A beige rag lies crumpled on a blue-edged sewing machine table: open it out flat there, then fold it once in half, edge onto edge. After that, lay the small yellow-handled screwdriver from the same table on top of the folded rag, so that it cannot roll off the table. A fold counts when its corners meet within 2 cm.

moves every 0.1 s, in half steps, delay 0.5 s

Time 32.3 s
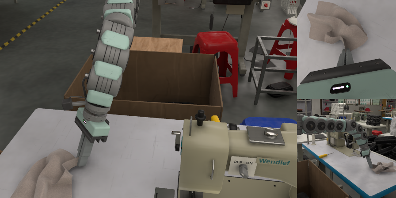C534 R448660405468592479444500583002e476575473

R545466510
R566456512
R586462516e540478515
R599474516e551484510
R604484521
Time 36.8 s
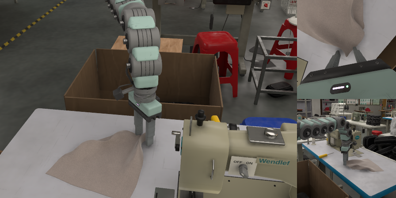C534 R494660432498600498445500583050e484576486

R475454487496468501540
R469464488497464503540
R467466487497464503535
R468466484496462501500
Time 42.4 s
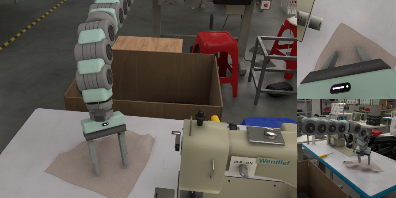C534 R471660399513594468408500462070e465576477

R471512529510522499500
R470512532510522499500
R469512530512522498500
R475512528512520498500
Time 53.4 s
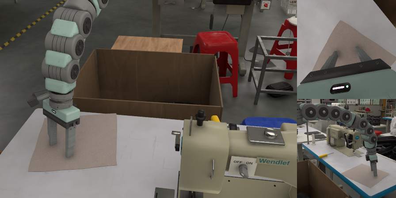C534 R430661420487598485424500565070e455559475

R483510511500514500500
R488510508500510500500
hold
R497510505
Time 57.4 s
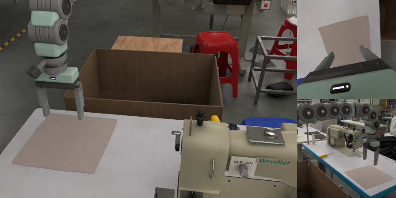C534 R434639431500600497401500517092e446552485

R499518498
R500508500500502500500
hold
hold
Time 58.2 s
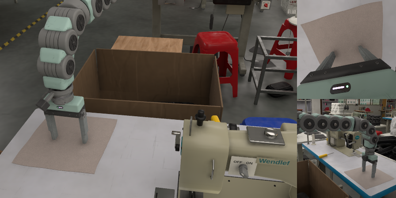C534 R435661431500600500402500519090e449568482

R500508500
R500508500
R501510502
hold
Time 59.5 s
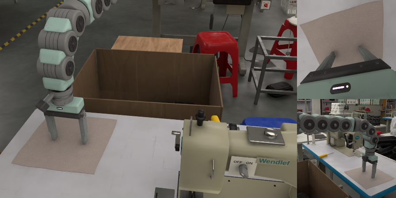C534 R435661431500600500402500519090e449569482

R503506503500500500490
R501508504502500499490
R501508504502500499490
R503508503500500500490
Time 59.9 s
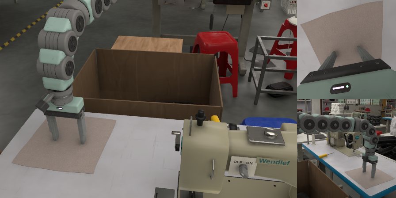C534 R435661431500600500402500518080e449569482

R503506503500500500490
R503506503500500500490
R502508501500500500490
R499508504500500500490
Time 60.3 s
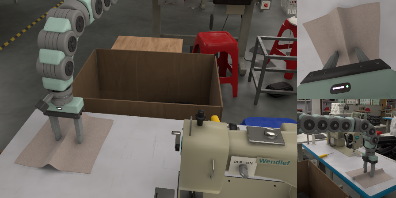C534 R435661431500600500402500519062e449570482

R501506504500500500490
R501506504500500500490
R501506504502500499490
R501508504502500499490
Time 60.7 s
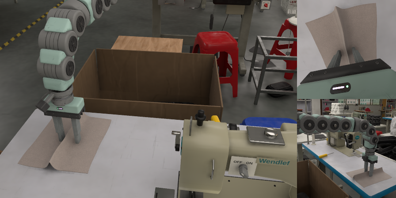C534 R435661431500600500402500519040e449569482

R502508501500500500490
R501508504500500500493
R501506504500500500494
hold
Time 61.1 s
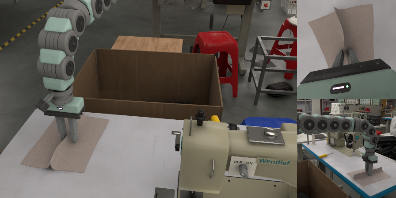C534 R435661431500600500402500519021e449569482

hold
hold
hold
hold
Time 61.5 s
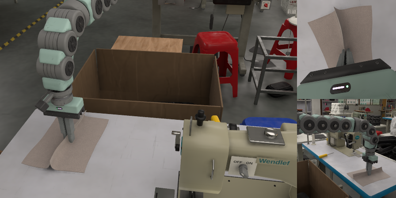C534 R434661431500600500402500519003e449570482

R503508503
hold
hold
hold
R503506503
hold
hold
hold
R503508503
hold
hold
hold
R503506503
hold
hold
hold
R503508503
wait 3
R503506503
hold
hold
R503508503
hold
hold
R502480501
R502456501
R499432498
R500422500
R502418499
R509426495501500502500
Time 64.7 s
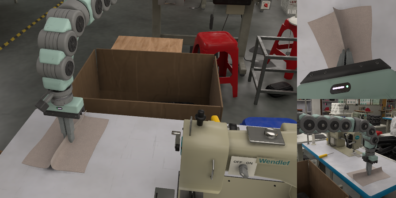C534 R435661431500600500402500519003e449570482

R541456490505498515500
R576490483507500529500
R601512480505500538500
R596518480502500541500e633542477
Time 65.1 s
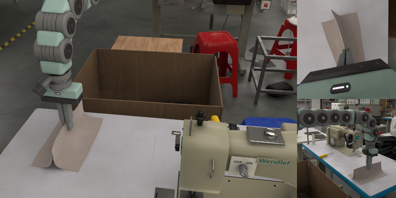C534 R435647432500600500402500519003e448559483

R578530483502500541500e624566482
R566544489500502542500
R555546488500502542500
R550544487499502540500
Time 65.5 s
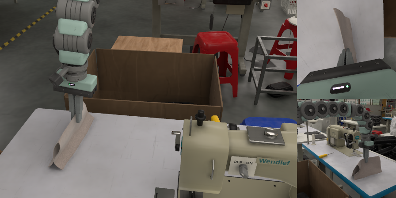C534 R443640430489599502402489519003e458550481

R539538492499502532500
R529526493499502523500
R515518493498500520500
R517520495499500517500
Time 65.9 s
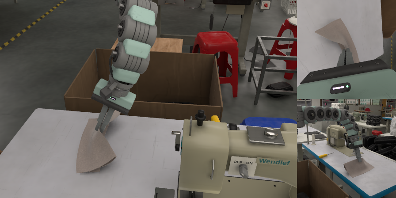C534 R462648426457590503412457519003e485559476

R520518496498500515500
R513510496500500513500e557534504
R502504501500500506500e529516500
hold
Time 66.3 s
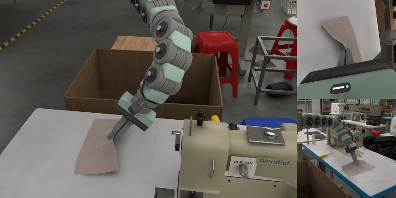C534 R469654425441581504421442521003e506572472

hold
hold
hold
hold
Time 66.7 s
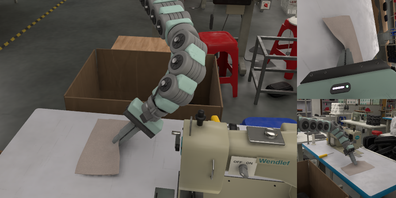C534 R472658425433574504428434521003e517582472

R498500499
R499500498
R499500498
hold
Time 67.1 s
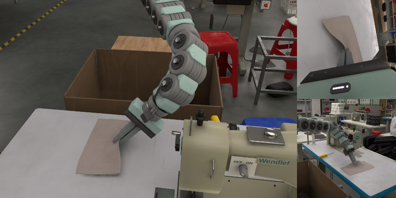C534 R472658425433574504428433521003e518582473

hold
hold
R500500500500500500521
hold
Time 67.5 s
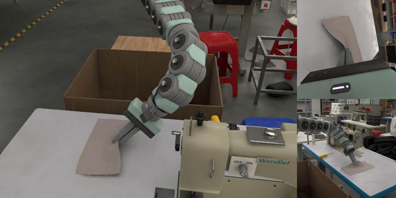C534 R472658424433574503428434521003e518582473

hold
hold
hold
hold
hold
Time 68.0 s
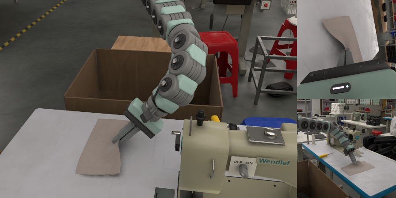C534 R472658424433574503428434521003e518582473

hold
R512490498e512474490
R522474498500500500540e522444483
R530456495502496499540e523416485
R527446498505492496540e516402485
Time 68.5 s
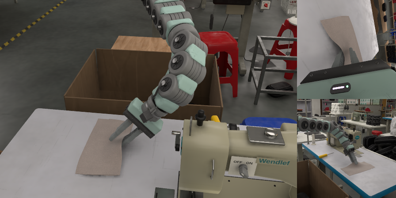C534 R472657424432574504428433521023e518582473

R515458500508482491540
R507476502512472486540
R499486502514468483540
R499492502512470486540
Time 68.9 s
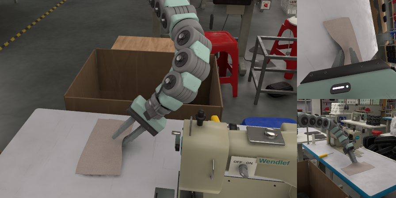C534 R475654424432574503428433521024e521577471

R499492502509478489540
R499496502506488492540
R498496499503494495536
R498498501503494497500
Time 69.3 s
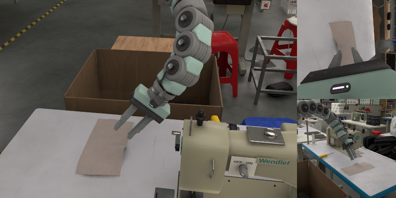C534 R478647424438578497422438505042e522556469

R499500502503494497500
R498498501503494497500e493490498
R493492492501494498500
R492488486499494498500e479496506
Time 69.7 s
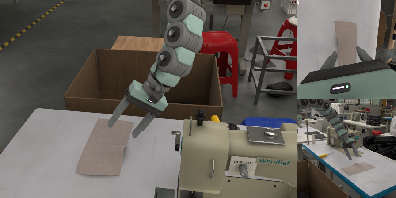C534 R477645424444582493418443490078e518547470

R498498499501492498500e473514521
R503508510507486494500e460520535
R505510515511478488500e442520543
R499500511512472486500e433510541
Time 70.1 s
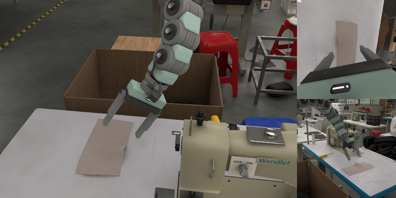C534 R477645424446584492418445485100e517545470

R492494502512468484500e427504536
R494492502512466484500e422514534
R492492502512466484500e416528534
R494490500511466482500e416536532
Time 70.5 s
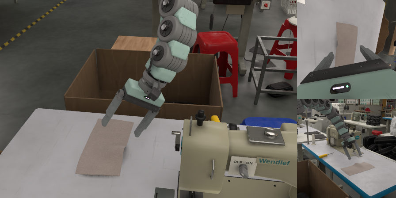C534 R477644423448585490418447478100e512546473

R492490500513466481500
R488490502512466484500
R491490498512466484500
R492490500512468484500
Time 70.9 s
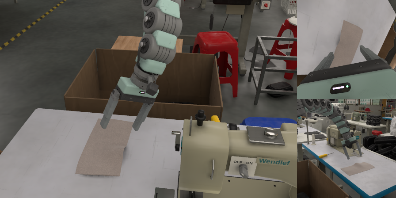C534 R475642424460591487421459454100e498548480

R492490500512468484500
R492488500512466486500
R492492500512466486500
R494492502512466484500
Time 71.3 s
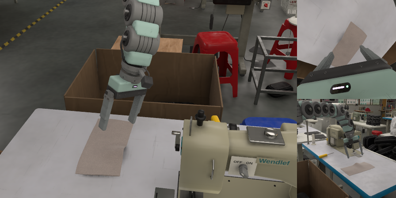C534 R474640424472595487430471435100e484553485

R494492502512468484500
R494490500511472486500
R498492499508480491500
R498496501505486494500
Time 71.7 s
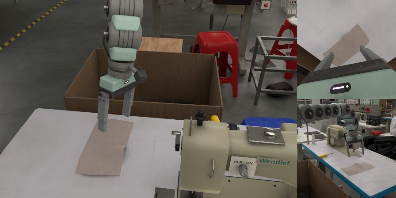C534 R472638424487599492448486416100e475553484

hold
hold
R500500500
hold
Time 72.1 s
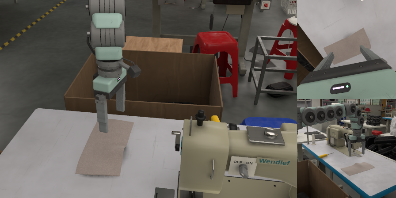C534 R471636424499600498467498406100e469554481

R498500501500500500490
R502506499
R504518501500496500500
R507536502501492502500
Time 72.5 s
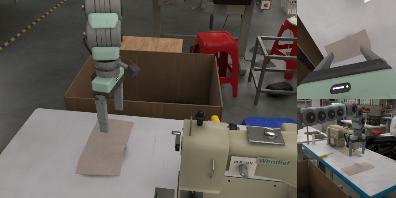C534 R471636425500600500471500404100e468554479

R509554503502488501500
R512566505502486499500
R514570504500484500500
R509564503498486501500
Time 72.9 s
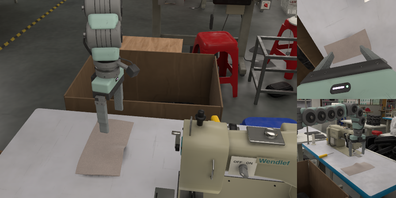C534 R471637425500600500472500404100e468554479

R507550502498492501500
R500538500498496501500
R499530498
R502518499
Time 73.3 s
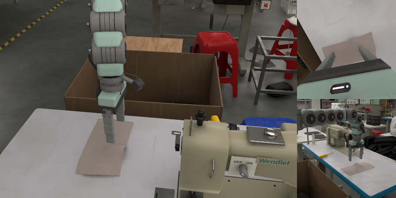C534 R473649425500600501481501402090e470560478

R500508500
hold
hold
hold
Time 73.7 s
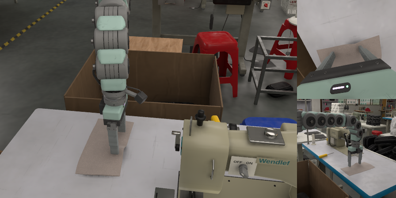C534 R474659426500600501486501401090e472566477

hold
hold
R500502500
R500506500
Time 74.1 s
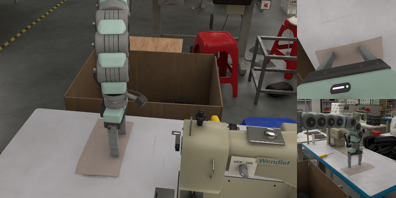C534 R474661426500600501486501401090e472568477

R500510500
R501512502
hold
R501510504
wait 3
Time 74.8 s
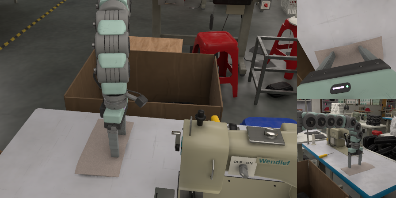C534 R474661425500600500486500401090e472568477

R499510502500504500500
R497510503500508500500
R495510504502514499500
R493510504501518498500
R491510505499522498500
R490510507500524500500
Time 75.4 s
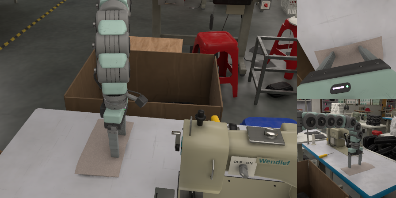C534 R474661425499600500486500401090e473568477

R491510505502524499500
R493510504502524499500
R491510505500524500500
R492510507500524500500
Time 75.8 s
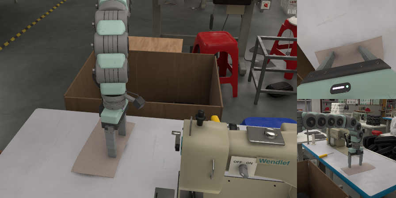C534 R473661425500600500476500403090e472568477

R492510507499524498500
R493510504499524498500
R493510504500524500500
R492510502500524500500
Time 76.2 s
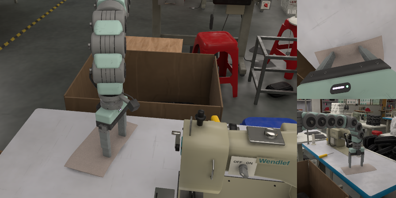C534 R471661425499600500460500409090e471568477

R492510502500524500500
R493510504499524498500
R493510504499524498500
R491510505500524500500
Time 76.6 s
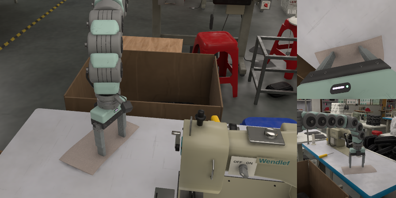C534 R469661426500600500445500417090e469567477

R490510503500524500500
R490510503500524500500
R490510503500524500500
R491510505500524500500
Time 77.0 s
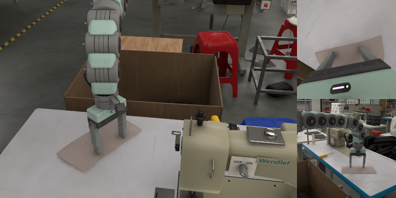C534 R467661426500600500431500427090e468567477

R491510505500524500500
R491510505499524498500
R490510503499524498500
R489510505500524500500
